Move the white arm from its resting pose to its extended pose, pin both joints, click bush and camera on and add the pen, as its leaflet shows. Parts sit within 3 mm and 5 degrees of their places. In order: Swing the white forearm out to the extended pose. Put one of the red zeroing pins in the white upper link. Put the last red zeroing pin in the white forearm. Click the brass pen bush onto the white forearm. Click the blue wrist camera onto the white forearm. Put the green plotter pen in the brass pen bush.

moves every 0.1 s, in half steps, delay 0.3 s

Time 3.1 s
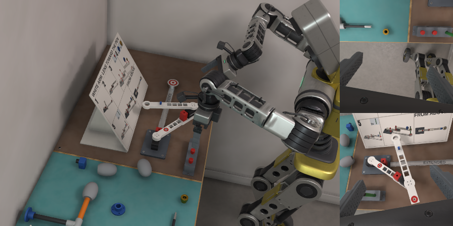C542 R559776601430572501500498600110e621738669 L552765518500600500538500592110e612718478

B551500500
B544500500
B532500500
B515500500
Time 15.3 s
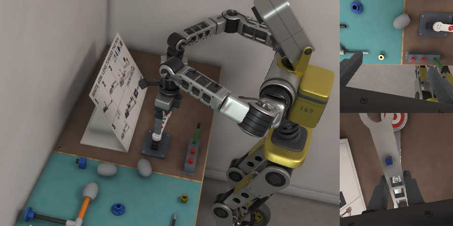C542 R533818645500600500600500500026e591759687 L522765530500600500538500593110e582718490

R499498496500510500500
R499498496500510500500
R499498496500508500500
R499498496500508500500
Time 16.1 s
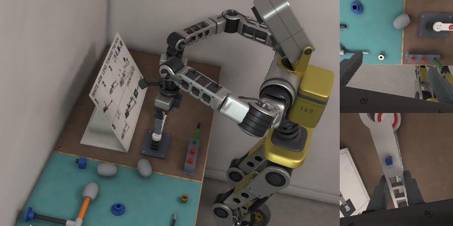C542 R533818645500600500599500484026e592760687 L522765530500600500538500593110e582718490

hold
hold
L503502496
L508504491502498500500
L512508488502496498500
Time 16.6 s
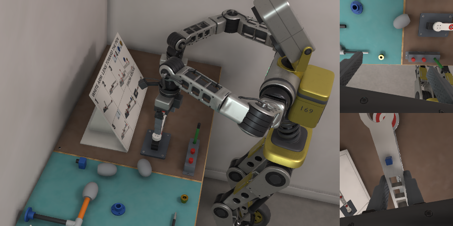C542 R533818645500600500598500482026e592760687 L522765530500600500538500593110e582718490

L517512485504496499500
L521516483505496497500
L525520486507498497500
L530526491507498497500
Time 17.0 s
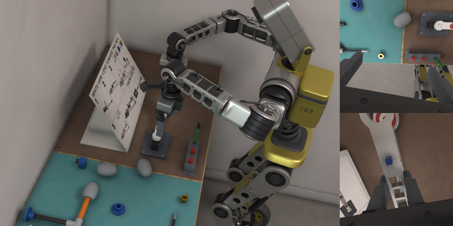C542 R533818645500600500598500482026e592760687 L524767528501600501536499593110e584720488

L531530495509500497500
L530532503509502495500
L530534513509504495500e503554480
L531534522509508497500e497562483
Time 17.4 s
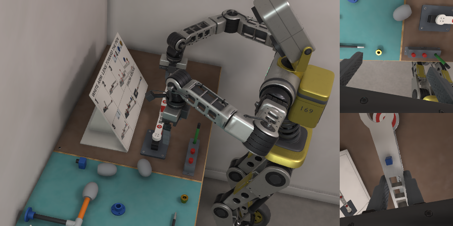C542 R533818645500600500598500482026e592760687 L530771525502600506534493594110e587728482

L529532531508512499500e488562490
L527528541506514499500e478560496
L526526547504518501500e471558501
L524520551503520505500e464556508
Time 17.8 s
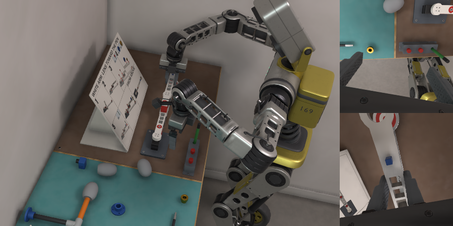C542 R533818645500600500598500482026e592760687 L537779529505599513539486591110e588741477

L521514554503522507500e461550514
L519510554501524508500e456542519
L517504552498524510500
L518500548498522512500e455528525
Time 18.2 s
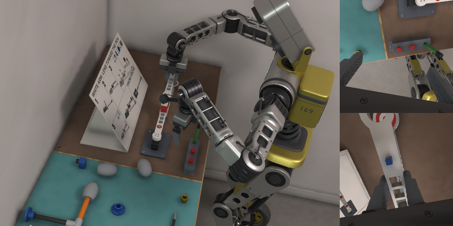C542 R533818645500600500598500482026e592760687 L542784540504599516551484585110e583753478

L517498543496520511500
L514496537496518511500e468494519
L511496530496516510500e477486514
L510494522498512510500e481494515
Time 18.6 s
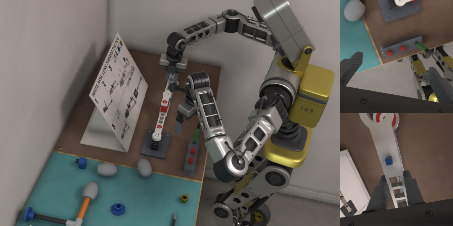C542 R533818645500600500598500482026e592759687 L546784551499599513566491575110e573762483

L509496518499510508500e484500511
L504498511499506506500e488500512
L503500505500504502500e495500503
hold
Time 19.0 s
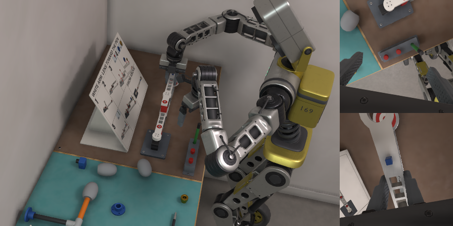C542 R533818645500600500598500482026e592760687 L549783557493599511574498567110e566762487

L500498500500500500500
hold
hold
hold
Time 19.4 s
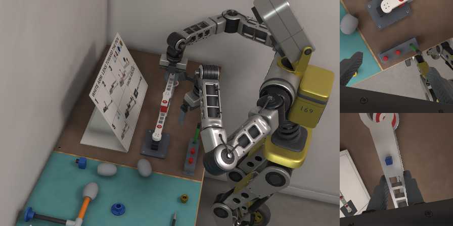C542 R533818645500600500598500482026e592760687 L549783558491599511576500565110e565761489

hold
hold
R503498496
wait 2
R501498496 L500500498
hold
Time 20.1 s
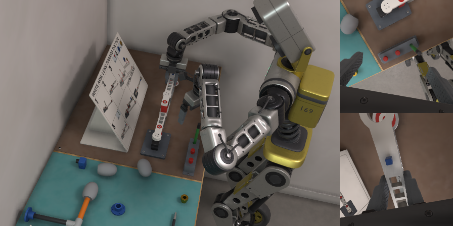C542 R533818645500600500598500482026e592760687 L549783558491599511576500565110e564762489

L500502498500500500495
L500504498
R501498496500498500514 L501506496498502500496
R501498496500498500508 L503508494498504500500
R501498496500500500516 L503510492498504500495
L503510492498504498500
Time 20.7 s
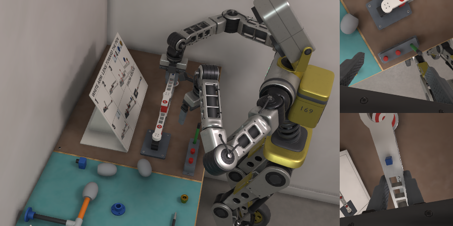C542 R533818645500600500598500482026e592760687 L549784558491599511576500565101e565762489

R500498500500500500519 L503512492498504498496
R502490502 L504514490498504498500
R502478500502498500505 L502514490498504500495
R500466500 L502514490498504500500
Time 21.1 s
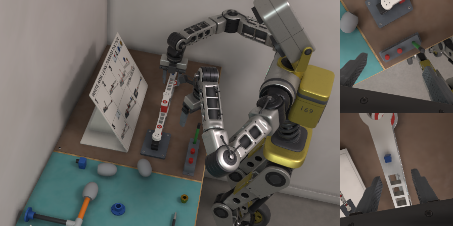C542 R533818644500600499598500482055e592759687 L550786556493599509578500562092e566761487

R500460498500500500505 L502514490496504497495
R498460498 L504516490496506497500
R498460500500500500505 L504516490498506500496
R500466500 L504516489498504500500
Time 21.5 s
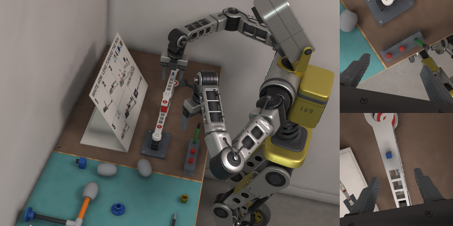C542 R533812645500600500598500482065e592757687 L550789554494599508580500560082e569761485

R500472500 L504514489498504498495
R502486500500494500500 L502516490496506497500
R505494497502488502504 L502516490496506497495
R507500495503484505500 L504516489498506498500
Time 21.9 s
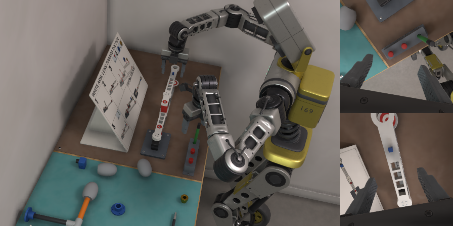C542 R533804644500600500598500482070e592753687 L551793552495600506582500557073e572760483

R507500495503482505500 L504514489498504500496
R507498495503480505500 L504514490496504499500
R507498495503480507503 L502516490496506497495
R507500493503478507500 L502516490
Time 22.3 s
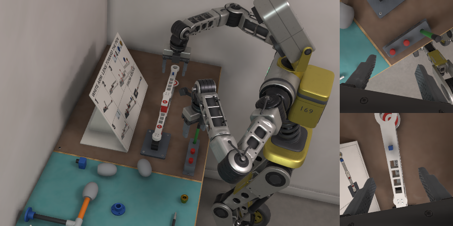C542 R534803644498600502600503492074e592752687 L552796549497600504585500553064e575759481

R509500493503476507500 L504514490498504500495
R509500493505476507500 L503512492498504500500
R509500493505476507504 L501512492498504498496
R510498492505474507500 L501510492498504498500
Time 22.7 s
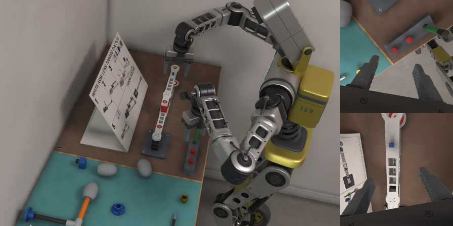C542 R536803642493600503599507508077e593751689 L552799547499600502586500550054e577759480

R512498492505472507500 L503510492498504500495
R512498490505472507500 L503510494498504500500
R510498490505472507503 L501508496
R512498490505470509500 L498506498
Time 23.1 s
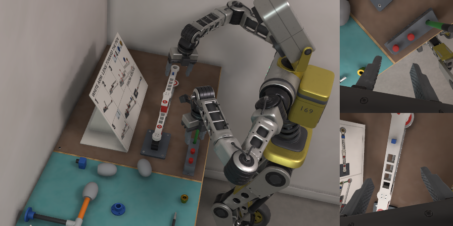C542 R538802641486599505595512528081e595751691 L553802546500600501588500548045e579758479

R514500490505470509500 L500506498
R512500490505470509500 L502508498
R510498490505468507504 L502508500
R510498488505468509500 L500508500
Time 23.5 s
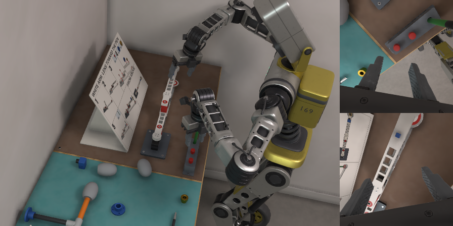C542 R541802638479598505586516549084e596750693 L553804545500600500589500546045e580757478

R512498488505468509500 L500510500
R514498488507468509500 L500510498
R514498488507468509503 L500510500
R514498488505468509500 L500510500
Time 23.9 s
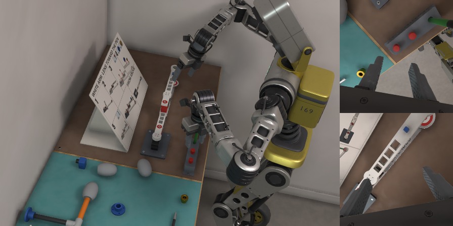C542 R543802636471596502571519568088e598750695 L553806545500600500589500546045e581757478

R514498488505468509500 L500512500
R514498488505468509500 L500512500
R515498486505466509504 L500514500
R515498486507466509500 L498514500
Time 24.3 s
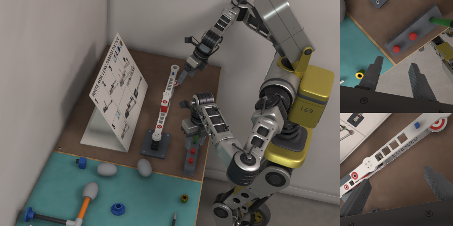C542 R546801633465594498550520584091e600750697 L553808545500600500589500546045e581757478

R514498488507468509500 L498512500
R514498488505470507500 L500512500
R515500486505468507503 L500514500
R513500486505468509500 L500514500
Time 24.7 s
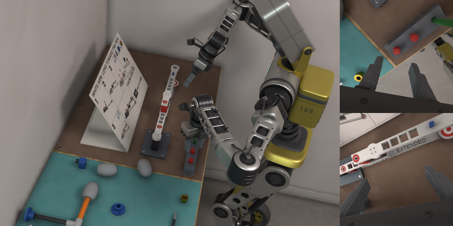C542 R549801630459591493526519595095e602750700 L553811545500600500589500546045e581757478

R512500488505470509500 L500514500
R514498490505472509500 L500514500
R512498488505472509504 L500514502
R512498488505472507500e507494505 L500512502
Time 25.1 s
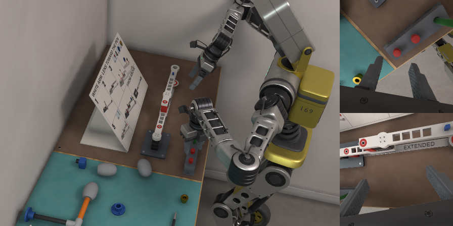C542 R552801627456589486501516599098e604751702 L553814545500600500589500546045e581757478

R512498488505472507500e507494505 L500514500
R512498490505472507500e509498508 L500514498
R512500490505474507503 L500512500
R512498492503476507500 L500510500
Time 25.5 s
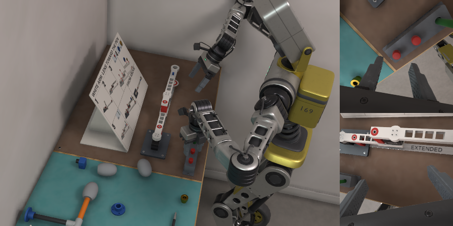C542 R555800625454587480479512597102e606750703 L553817545500600500589500546045e581758478

R513498494503478507500 L502510502
R512498500503480507500 L504510503
R512496502503480507503 L505508505
R511496506501482506500 L505506507
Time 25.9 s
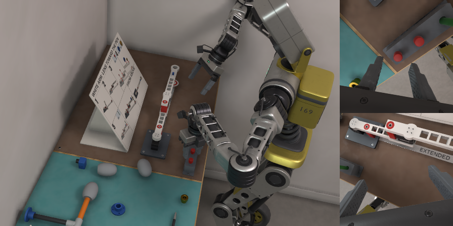C542 R557800621455585473459507591105e607750704 L553820544500600501589500547045e581758478

R512496510501484506500 L505502509
R512498514501486504500 L505502509
R508498512498502502500 L508492510 B500500500
L508488510
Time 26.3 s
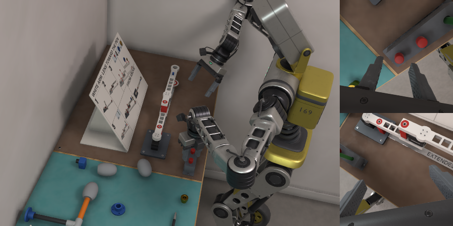C542 R559800618456584468445503583108e608751705 L552823544500600501588499547045e581759478

hold
hold
L505496507
R505498507498500502500
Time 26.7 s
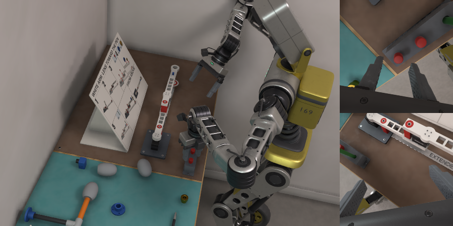C542 R560799617456583467443502582108e607751705 L553822544500600501588500547045e580759478

R504498499
R501500494
R497502491
hold
R499500494 L501500496
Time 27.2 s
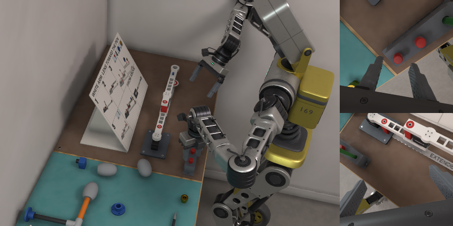C542 R561799617455583467443502582108e607751705 L553822544500600501589500546045e580759478

hold
R500500502 L500500502
R500500500
Re498526502
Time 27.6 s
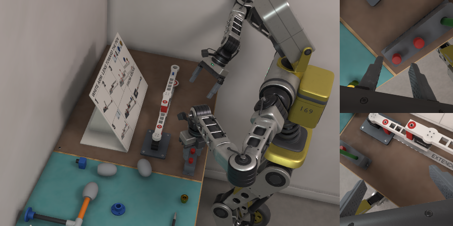C542 R560799615455583467443502582108e605751703 L553822545500600500588500547045e581759478

Re496554501
Re495568495
Re495572491
Re498570489
